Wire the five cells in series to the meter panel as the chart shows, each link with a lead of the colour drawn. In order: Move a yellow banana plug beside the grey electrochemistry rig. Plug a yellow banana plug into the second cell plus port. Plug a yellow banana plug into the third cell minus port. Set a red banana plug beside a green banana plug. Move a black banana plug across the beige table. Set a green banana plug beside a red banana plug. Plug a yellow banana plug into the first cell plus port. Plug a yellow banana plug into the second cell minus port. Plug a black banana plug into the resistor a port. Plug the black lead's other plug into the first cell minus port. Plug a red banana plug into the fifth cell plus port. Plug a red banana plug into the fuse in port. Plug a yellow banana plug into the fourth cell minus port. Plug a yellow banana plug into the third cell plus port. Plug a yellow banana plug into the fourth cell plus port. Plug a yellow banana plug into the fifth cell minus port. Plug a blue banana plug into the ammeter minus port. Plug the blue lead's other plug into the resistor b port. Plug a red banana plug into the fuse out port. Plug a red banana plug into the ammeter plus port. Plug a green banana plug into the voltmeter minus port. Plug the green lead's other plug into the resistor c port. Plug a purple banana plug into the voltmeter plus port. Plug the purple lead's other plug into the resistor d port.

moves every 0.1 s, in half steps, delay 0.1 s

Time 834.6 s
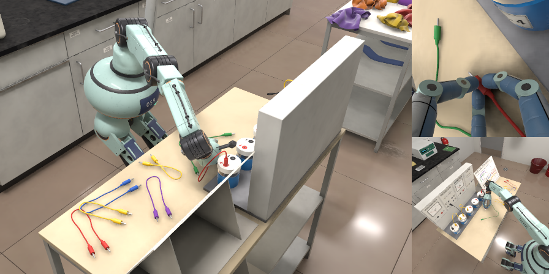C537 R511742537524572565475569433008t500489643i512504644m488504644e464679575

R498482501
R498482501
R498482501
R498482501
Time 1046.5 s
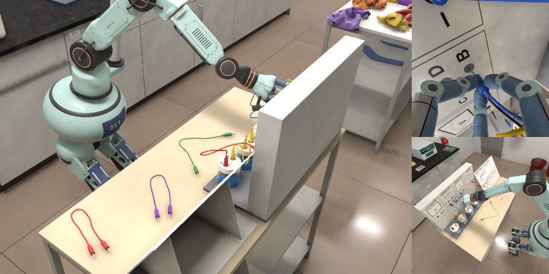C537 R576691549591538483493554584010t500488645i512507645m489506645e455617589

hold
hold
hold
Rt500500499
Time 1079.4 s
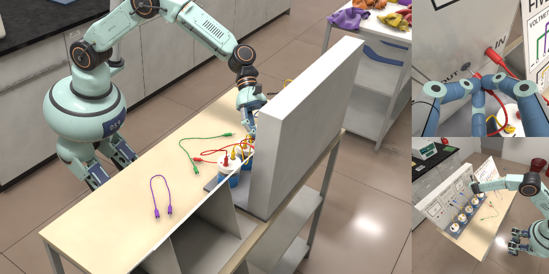C537 R542691500519559422409540508003t500492643i510503644m490503644e457621585

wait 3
R502502499
hold
R502500499
R503498497
R505498497
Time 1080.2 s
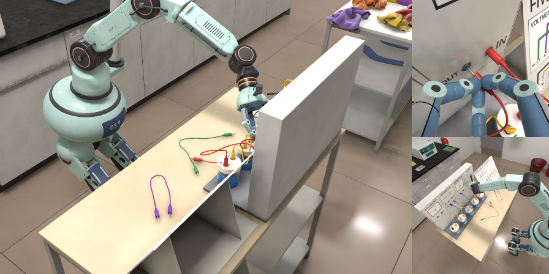C537 R542691500519559422409540508003t500492643i510503644m490503644e458621585

hold
R502498499
R502498499
R503498497
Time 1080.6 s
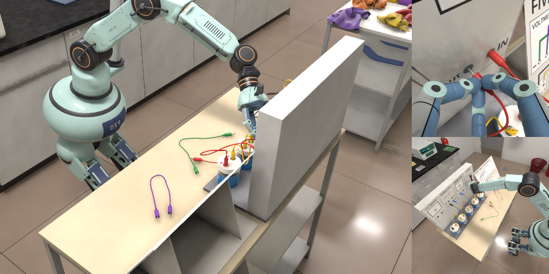C537 R543690500519559422409540508003t500492643i510503644m490503645e458622585

hold
R503500497m508498496
hold
hold
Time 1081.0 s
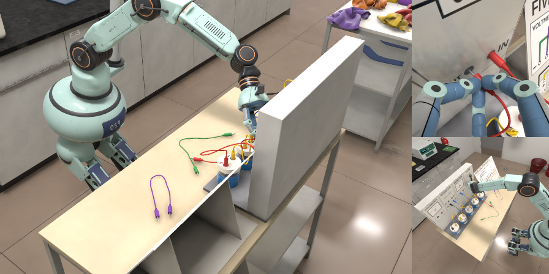C537 R543690499519559422409540508003t500493643i510504644m490503645e459622585

R502500499
hold
hold
hold
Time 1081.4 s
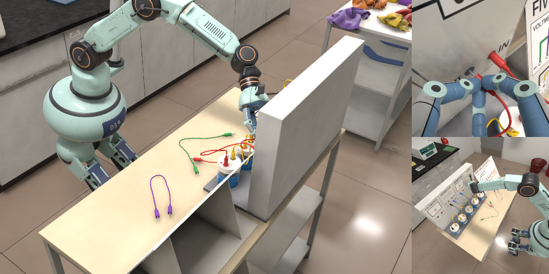C537 R544690499519559422409540508003t500493643i510504644m490504645e459622585

hold
hold
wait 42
R502500501
hold
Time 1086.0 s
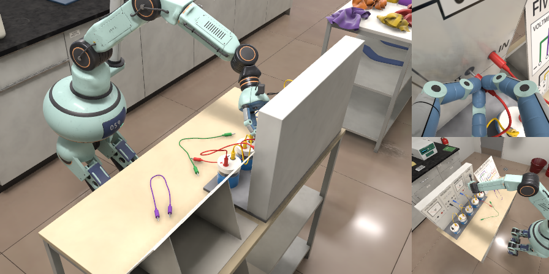C537 R544690499519559422409540508003t500493643i510504644m490504645e459622585

R504498501
hold
R502498501
R502498499
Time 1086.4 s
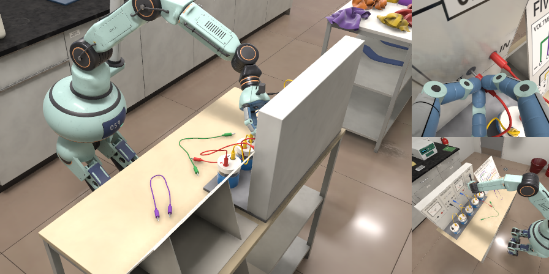C537 R544690499519559422409540508003t500493643i510504644m490504645e459622585

hold
R502500499
R502502499t500502499i494498498m506498497
hold
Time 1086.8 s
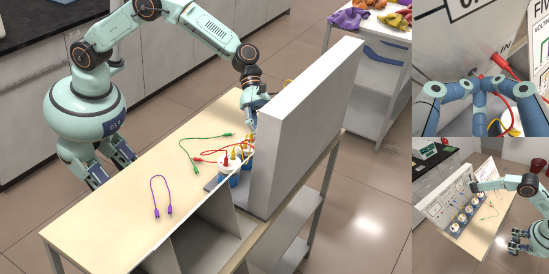C537 R545690499519559422409540508000t500493643i507504643m493503643e459623585

Rt500498503i502502503m499502503
Ri501501503
Rt500499503m500501503
Rt500503501i498499501m503499501
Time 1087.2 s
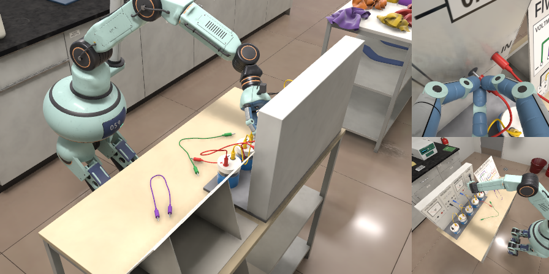C537 R545690499519559422409540508003t500491646i508505646m491504646e459623585

Ri501501500m499501500
Rt500503500i499500500m502500499
Rt500502498i496498498m506498497
Rt500504497i493496496m509496496
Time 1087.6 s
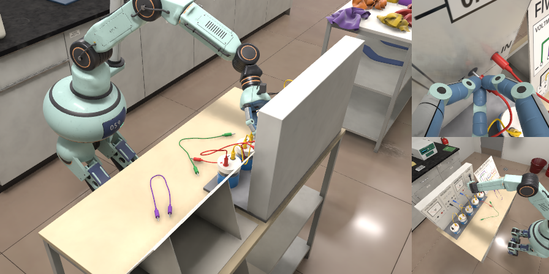C537 R545690499519559422409540508002t500493647i509505647m491504647e459623585

hold
Rm507497496
R502498501t500501499i498499499m503499498
R500496500499498498500t500492501i506504501m494504500
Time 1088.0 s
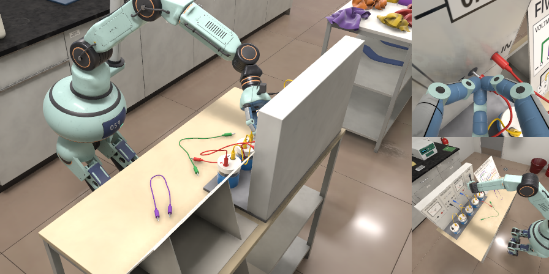C537 R545690499519559422409540508000t500493646i507504645m493504646e459623585

R496498501494494492500t500486501i512507501m488507501
R491502501492492485500t500486501
R491504501491488483500m490506501
R494504498491486481500m496503500
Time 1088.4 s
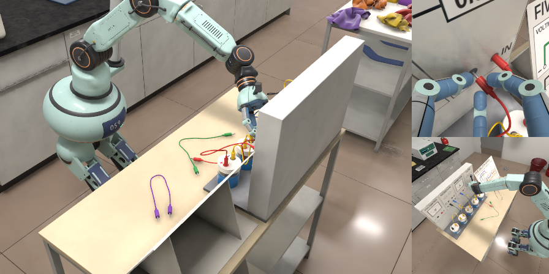C537 R544689500529553420413549500025t500479647i518510646m482510647e456619585

R495508494489486480500m499501500
R494510492489488480500
R494510494491488481500
R494510494491486481500
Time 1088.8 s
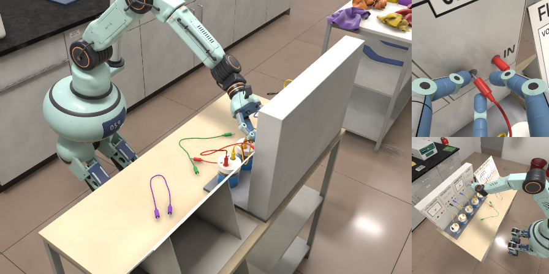C537 R543691498544542420421560488028t500478647i519511646m481511647e453617584

R494510494489486480500
R495510496489486480500
R496508499491488483500
R498504499494490486500
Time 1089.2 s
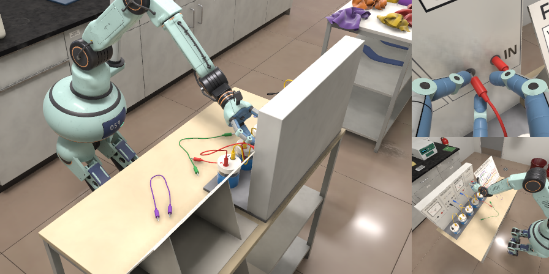C537 R542692497556529422432569476028t500478647i519511646m481511647e452617582

hold
R500502500
hold
Rt500502499i499499499m502499499
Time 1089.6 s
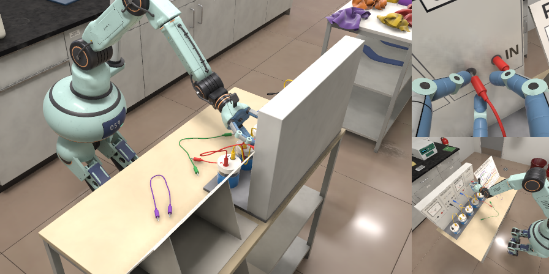C537 R542693498559526424435571474028t500478647i519511646m481511647e452618581

Rt500506498i493496497m507496497
Rt500502499i498499499m502499499
Rt500505498i493497497m506496497
Rt500499501i501501502m498501502
Rt500501500i499499500m502499500
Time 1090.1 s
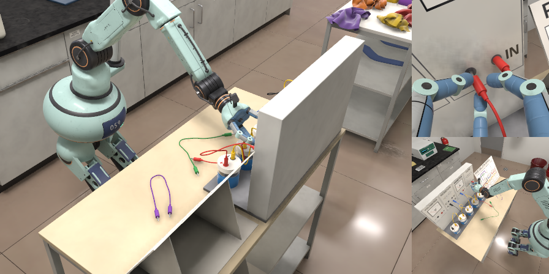C537 R542693498559526424435571474017t500482645i514508644m486508644e452618581

Rt500505498i494496497m507496497
Rt500509497i490494495m511494495
Rt500507498i492496497m508495496
Rt500506498i494497498
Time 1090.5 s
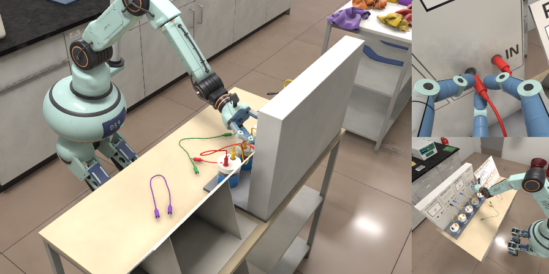C537 R542693498559526424435571474011t500485645i511506643m489507644e452618581

Rt500505498i495498498
hold
hold
hold
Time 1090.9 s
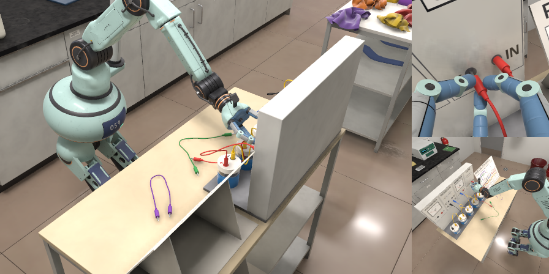C537 R542693498559526424435571474011t500485645i510506644m489507644e452618581

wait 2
R502500499t500508496i492495495m509494495
R502498499t500510495i489493493m512492493
R502496501t500512494i487492492m514491492
R502496501
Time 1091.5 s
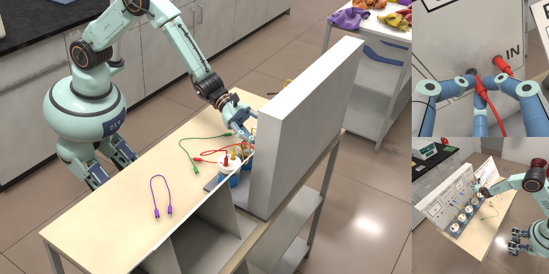C537 R542692498559526424435571474009t500485645i510505643m489506644e452617581

R504496501i488493493
R504496499
hold
R503500497t500512494i487492492m514491491
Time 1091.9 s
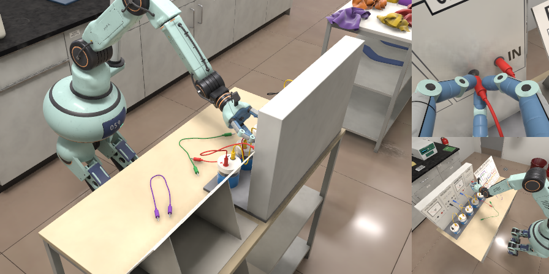C537 R543692498559526424435571474009t500486645i510505643m490506644e452617582

R506500495t500514493i485491490m516490490
R503500497t500516491i482490488m519488487
Rt500517491i481489487
hold
